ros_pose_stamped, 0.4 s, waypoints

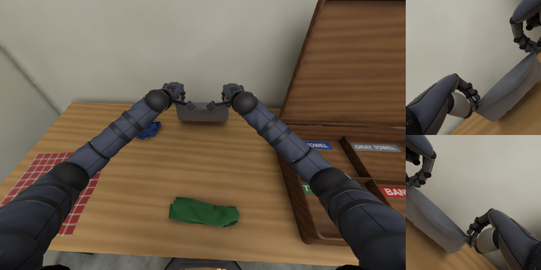R 696 -102 215, 43 -1 -90, 90 13 43, 0, tips 15 40 123, 24 54 125, 6 52 124, -10 43 56, -22 42 51. L 705 98 215, 43 -4 -90, -88 21 -43, 0, tips 16 -40 123, 24 -52 125, 6 -51 124, -11 -43 56, -22 -42 51. Base. Head 0 50. Camera 128 0 670, 64 0 -77, 0 -100 0
right_pose: {position: {x: 0.6965, y: -0.1015, z: 0.2150}, orientation: {x: 0.645, y: 0.732, z: 0.143, w: 0.168}}
right_gripper: {position: 0.0000}
right_thumb: {thumb_x: 0.0153, thumb_y: 0.0398, thumb_z: 0.1229}
right_index: {index_x: 0.0235, index_y: 0.0536, index_z: 0.1246}
right_middle: {middle_x: 0.0057, middle_y: 0.0518, middle_z: 0.1237}
right_ring: {ring_x: -0.0098, ring_y: 0.0429, ring_z: 0.0562}
right_little: {little_x: -0.0220, little_y: 0.0416, little_z: 0.0508}
left_pose: {position: {x: 0.7052, y: 0.0980, z: 0.2147}, orientation: {x: -0.609, y: 0.762, z: -0.152, w: 0.161}}
left_gripper: {position: 0.0000}
left_thumb: {thumb_x: 0.0159, thumb_y: -0.0401, thumb_z: 0.1232}
left_index: {index_x: 0.0237, index_y: -0.0518, index_z: 0.1248}
left_middle: {middle_x: 0.0056, middle_y: -0.0509, middle_z: 0.1241}
left_ring: {ring_x: -0.0106, ring_y: -0.0430, ring_z: 0.0562}
left_little: {little_x: -0.0220, little_y: -0.0419, little_z: 0.0514}
base: {forward: 0.0000, left: 0.0000, turn_left: 0.000}
head: {pan: 0.000, tilt: 0.872}

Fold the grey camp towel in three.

right_pose: {position: {x: 0.6444, y: -0.0986, z: 0.1703}, orientation: {x: 0.652, y: 0.740, z: 0.109, w: 0.126}}
right_thumb: {thumb_x: 0.0166, thumb_y: 0.0496, thumb_z: 0.1194}
right_index: {index_x: 0.0224, index_y: 0.0486, index_z: 0.1227}
right_middle: {middle_x: 0.0055, middle_y: 0.0477, middle_z: 0.1216}
right_ring: {ring_x: -0.0099, ring_y: 0.0428, ring_z: 0.0566}
right_little: {little_x: -0.0217, little_y: 0.0416, little_z: 0.0507}
left_pose: {position: {x: 0.6526, y: 0.0996, z: 0.1700}, orientation: {x: -0.616, y: 0.770, z: -0.117, w: 0.120}}
left_thumb: {thumb_x: 0.0167, thumb_y: -0.0499, thumb_z: 0.1194}
left_index: {index_x: 0.0224, index_y: -0.0466, index_z: 0.1228}
left_middle: {middle_x: 0.0053, middle_y: -0.0473, middle_z: 0.1224}
left_ring: {ring_x: -0.0108, ring_y: -0.0432, ring_z: 0.0559}
left_little: {little_x: -0.0215, little_y: -0.0416, little_z: 0.0518}
base: {forward: -0.0001, left: 0.0000, turn_left: 0.000}
head: {pan: 0.000, tilt: 0.875}
